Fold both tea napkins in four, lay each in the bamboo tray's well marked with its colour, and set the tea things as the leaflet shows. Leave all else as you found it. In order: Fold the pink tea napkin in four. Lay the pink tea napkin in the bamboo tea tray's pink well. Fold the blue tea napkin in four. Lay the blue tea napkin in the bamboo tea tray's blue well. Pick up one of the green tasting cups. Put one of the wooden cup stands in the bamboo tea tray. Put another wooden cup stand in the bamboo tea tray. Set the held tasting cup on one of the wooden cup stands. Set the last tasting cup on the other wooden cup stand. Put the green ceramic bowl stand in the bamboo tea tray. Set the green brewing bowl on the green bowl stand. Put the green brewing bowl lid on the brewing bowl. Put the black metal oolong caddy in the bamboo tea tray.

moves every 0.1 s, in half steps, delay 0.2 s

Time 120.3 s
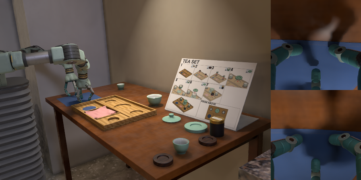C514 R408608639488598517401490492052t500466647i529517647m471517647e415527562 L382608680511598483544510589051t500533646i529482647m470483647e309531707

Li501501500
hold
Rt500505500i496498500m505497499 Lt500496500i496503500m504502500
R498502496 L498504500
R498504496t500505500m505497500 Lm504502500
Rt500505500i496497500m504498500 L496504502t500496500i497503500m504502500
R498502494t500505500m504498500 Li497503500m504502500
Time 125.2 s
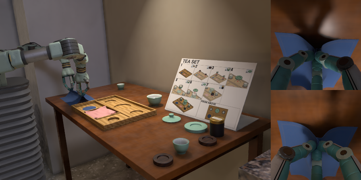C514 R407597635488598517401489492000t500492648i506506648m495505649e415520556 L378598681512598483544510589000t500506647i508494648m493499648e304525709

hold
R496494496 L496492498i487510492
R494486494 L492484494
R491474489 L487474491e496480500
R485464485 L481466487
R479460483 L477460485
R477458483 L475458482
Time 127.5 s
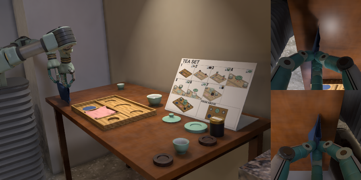C514 R389579622488598517401489492000t500492648i506506648m495506649e414506546 L358580668512598483544510589000t500506647i507494648m493499648e291514713

hold
hold
hold
hold
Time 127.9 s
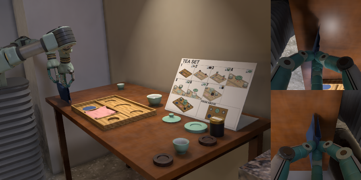C514 R388579622488598517401489492000t500492648i506506648m495506649e414506546 L358580668512598483544510589000t500506647i507494648m493499648e291513713

hold
hold
hold
hold
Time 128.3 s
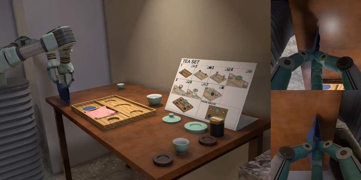C514 R388579622488598517401489492000t500492648i506506648m495506649e414506546 L358580668512598483544511589000t500506647i507494648m493499648e291513713

hold
R500498498
R504502502 L502502502
R510506505 L508506506
R517512509 L515512513
R523516513 L521514517
R527516516 L525514520
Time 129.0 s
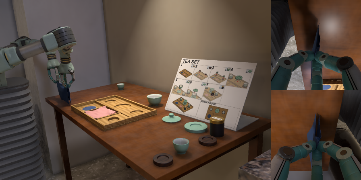C514 R389580622488598517401489492000t500492648i506506648m495506649e414506546 L359580668512598483544510589000t500506647i507494648m493499648e291514713

R529514516 L527512520
R531512518 L529510520
R531510518 L529510520
R531508518 L531510520
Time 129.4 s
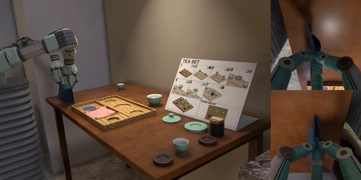C514 R393583625488598517401489492000t500492648i506506648m495506649e415509548 L363583671511598483544511589000t500506647i507494648m493500648e293515712

R531510518 L529510520
R531512518 L529512520
R531514518 L527514520
R529516516 L527518518
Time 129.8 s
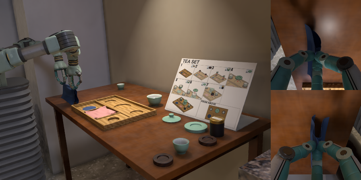C514 R399585629488598517401489492000t500492648i506506648m495506649e415510550 L368585675511598483544511589000t500506647i507494648m493500648e297517711

R527520516 L527520518
R527522516 L525522516
R525524516 L525522518
R525524514 L523522515
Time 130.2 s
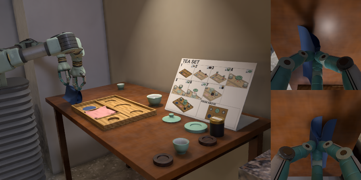C514 R404588632488598517401489492000t500492648i506506648m496506649e415513553 L373588678511598483544511589000t500506647i507494648m493500648e300519710

R525524514 L523524515
R525524514 L521526515
R525524514 L523526515
R523526511 L521526513
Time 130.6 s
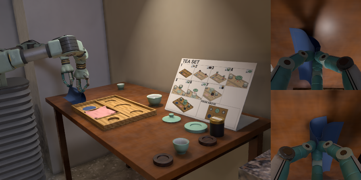C514 R408592635488598517401489492000t500492648i506506648m496506649e415516556 L377592681511598483544511589000t500506647i507494648m493500648e303521709

R523528511 L521528513
R523528511 L521528513
R521528511 L521528513
R521526513 L521528513
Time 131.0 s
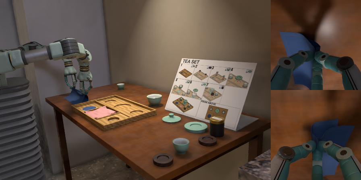C514 R412597638488598517401489492000t500492648i506506648m496506649e415520559 L381597684511598483544511589000t500506647i507494648m493500648e307525708

R521528511 L519526515
R519526511 L517524513
R517522509 L513522511
R514516507 L511516509
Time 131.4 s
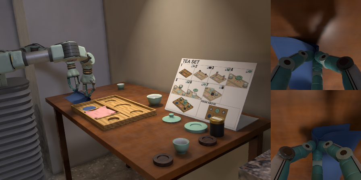C514 R416602640488598517401489492000t500492648i506506648m496506649e414524563 L385602686511598483544511589000t500506647i507494648m493500648e310528706

R510510503 L508512506
R506504500
hold
hold
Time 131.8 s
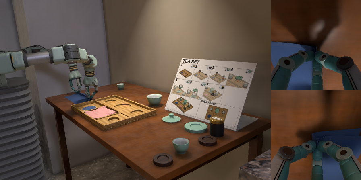C514 R419605642488598517401489492000t500492648i506506648m496506649e414527565 L388605688511598483544511589000t500506647i507494648m493500648e312530705

hold
R494492494 L494490496
R490484491 L490484491
R485472487 L483474489
R481464483 L479468485
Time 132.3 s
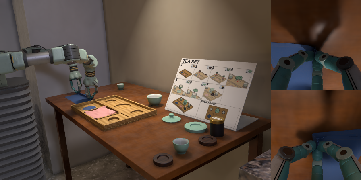C514 R419606642488598517401489492000t500492648i506506648m496506649e413527565 L388606688511598483544511589000t500506647i507494648m493500648e313531705

R477460481 L475462482
R477460481 L475460482
R477460481 L473460482
R477460483 L473462482
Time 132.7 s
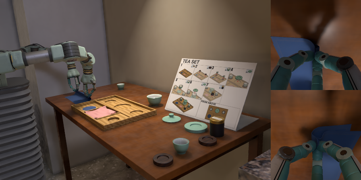C514 R416601640488598517401489492000t500492648i506506648m496506649e414524562 L385601686512598483544510589000t500506647i507494648m493500648e310528706

R475462480500502500500 L473460482
R475460480 L473460482
R473462478 L473460482e484472505
R473462478 L471462482
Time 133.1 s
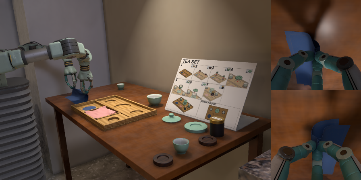C514 R412595637488598517401489493000t500492648i506506648m496506649e415519559 L381595683512598483544510589000t500506647i507494648m493500648e306524708

R471464478 L471464480
R471468478 L471468480
R473470480 L471470482
R475474482 L473474484
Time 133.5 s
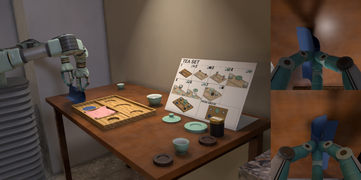C514 R408589634488598518401490493000t500492648i506506648m496506649e415515555 L377589680512598483544510589000t500506647i507494648m493500648e303519709

R479478485 L477478487
R483484487 L483484489
L489490491
R494494494
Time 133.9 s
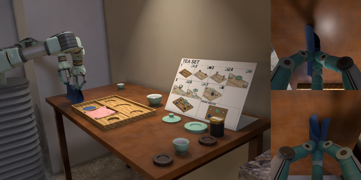C514 R404585632489598518401490493000t500492648i506506648m496506649e415512553 L373585678512598483544510589000t500506647i507493648m493500648e300517710

L496496498
hold
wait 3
R504496500 L502496502
R510496505 L508496504
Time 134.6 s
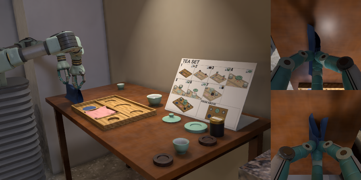C514 R403585631488598517401489493000t500492648i506506648m496506649e415511552 L372585677511598483544511589000t500506647i507494648m493500648e299516710

R515496509 L513496509
R521496511 L519498513
R525496514 L521496515
R527496516 L523496515
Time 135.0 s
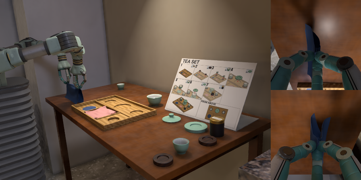C514 R405584632488598517401489493000t500492648i506506648m496506649e415511553 L374584678512598483544511589000t500506647i507494648m493500648e300516710

R527498516 L523496515
R525498516 L521496515
R523496513 L519498513
R519496511 L517498511
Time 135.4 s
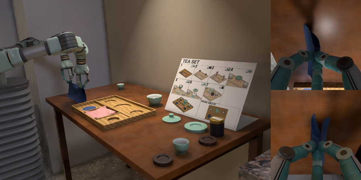C514 R409584635488598517401489493000t500492648i506506648m496506649e414512555 L378584681511598483544511589000t500506647i507493648m493500648e303517709

R516496507 L513498509
R512496505 L510496507
L504496504
hold
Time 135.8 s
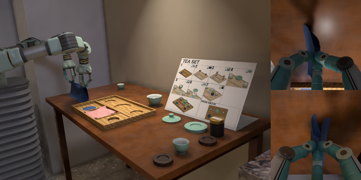C514 R413584638488598517401489493000t500492648i506506648m496506649e414513558 L381584683511598483544511589000t500506647i507494648m493500648e305517708

L498498500
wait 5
R498496496 L496496498
R492490492500500502500 L490490495
R485482487498500504500 L485484489
R475474480496500506500 L473474482
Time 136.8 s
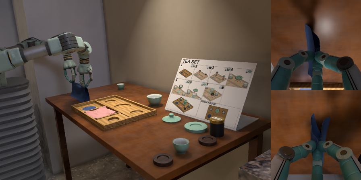C514 R413584638488598517401489493000t500492648i506506648m496506649e414513558 L381584683512598483544511589000t500506647i507493648m493500648e306517708

R466468474496500508500 L465470478
R460472470494500508500 L458474473
R458480469493500510500 L456482471
R458488469491500511500 L454490469
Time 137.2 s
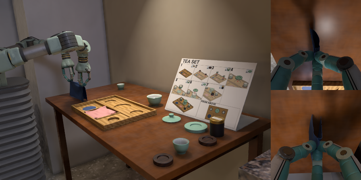C514 R410581636485598516401486493000t500492648i506506648m496506649e414511557 L378581681512598483544510589000t500506647i507493648m493500648e303515709

R458494469491500513500e500494494 L454494469
R454496469491500513500 L454496469
R452498467491500513500 L452494467
R452498465491500513500 L452494467
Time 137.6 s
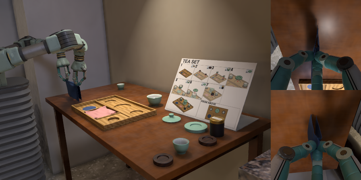C514 R403579631479597512402480494000t500492648i506506648m496506649e414509554 L371579676512598483544510589000t500506647i507494648m493500648e298514710

R452498465491500513500 L450496467
R456498469491500513500 L454496469
R460498472491500511500 L460498474
R467498476493500510500 L467498478
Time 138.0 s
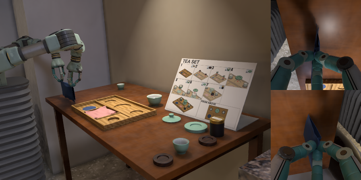C514 R395579626472596507404473495000t500492648i506505648m496506649e414509552 L364579671512598483544510589000t500506647i507494648m493500648e294513712

R475498480496500508500 L475498482
R485498487 L483498489
hold
hold
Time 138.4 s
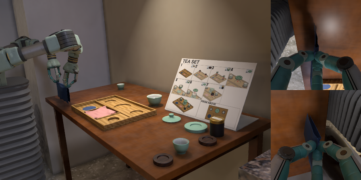C514 R389579622467594503406467496000t500492648i506505648m496506649e415510551 L358579668512598483544510589000t500506647i507494648m493500648e291514713

hold
hold
R504502500498500502500 L502502500
R508506504498500504500 L506508502
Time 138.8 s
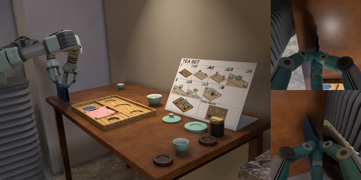C514 R388579621466594502406466496000t500492648i506505648m496506649e415510551 L357579667512598483544510589000t500506647i507494648m493500648e290514713

R515514509496502506500 L513514509
R521518511496500508500 L517518513
R525520514494500508500 L523518515
R527516516496500508500 L525516516
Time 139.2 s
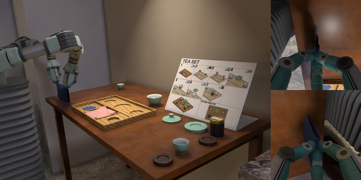C514 R389580622464593501407464496000t500492648i506505648m496506649e415511552 L358580668512598483544510589000t500506647i507494648m493500648e291514713

R529512516496500506500 L527514518
R529510516 L527512518
R529510516498500504500 L529510520
R531510518 L529508520
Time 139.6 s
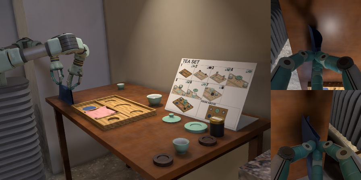C514 R394584625460592499409460498000t500492648i506505648m496506649e414514557 L362584671511598483544511589000t500506647i507494648m493500648e293516712

R529512518 L527510520
R529514516 L527512518
R527516516498500500500 L527516516e525506491
R527518516 L527516516
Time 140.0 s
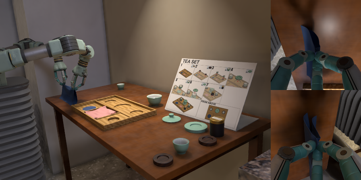C514 R399586629458591498409458498000t500492648i506505648m496506649e414516562 L367586674511598483544511589000t500506647i507493648m493500648e296518712

R527518516 L525518516
R525520514 L523518517
R525522512 L523520515
R523524511 L521522515
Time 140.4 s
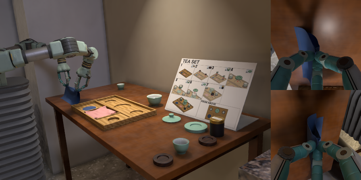C514 R404589632457590497410457498000t500492648i506505648m496506649e412519567 L372589677511598483544511589000t500506647i507494648m493500648e300519710

R521524511 L521524513
R521524509 L519526513
R519526509 L519526511
R521526509 L517528511
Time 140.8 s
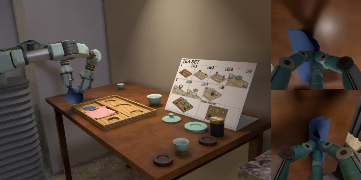C514 R408593634457590497410457498000t500492648i506505648m496506649e411522571 L376593680511598483544511589000t500506647i507493648m493500648e303521710

R519528511 L517528511
R519528509 L517528513
R517528509 L517528513
R517528509 L517526513
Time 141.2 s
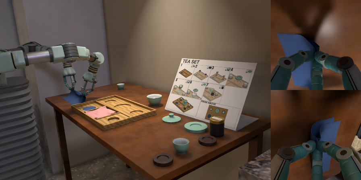C514 R412598637457590497410457498000t500492648i506505648m496506649e409526575 L380598682511598483544511589000t500506647i507493648m493500648e306524709

R515524509 L515524511
R514520507 L513522509
R510516503 L512516507
R508510500 L508510504
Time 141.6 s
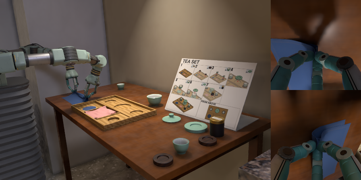C514 R415603639457590497410457498000t500492648i506505648m496506649e407531581 L383603684511598482544511589000t500506647i507493648m493500648e309528707

R504506498 L504506502
hold
hold
hold
